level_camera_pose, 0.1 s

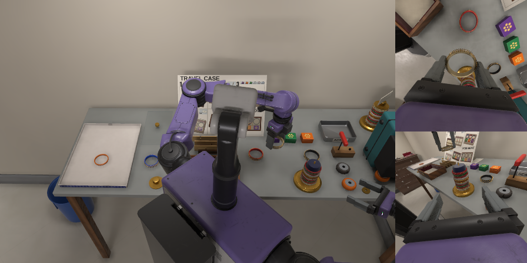R 576 981 641, -69 21 69, 71 0 71, 94. L 299 918 845, -1 100 0, 76 1 65, 68. Base. Camera 1858, -2 71 70, 100 2 0
R644745410431521569571500571094 L575730461499600500576501565068 B500500500

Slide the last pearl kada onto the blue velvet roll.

L590728453500600500582500557066
